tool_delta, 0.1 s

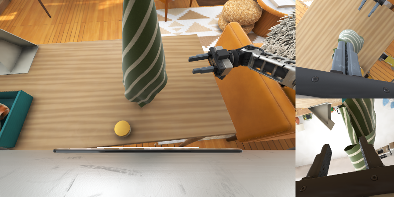R 181 389 346, -99 9 -12, 12 0 -99, 50. L -11 60 283, 30 88 36, 50 18 -85, 2. Base. Head 0 63. Camera 520, 0 89 45, 100 0 0

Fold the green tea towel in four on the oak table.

L500500500500500500498 B500500500 E501500
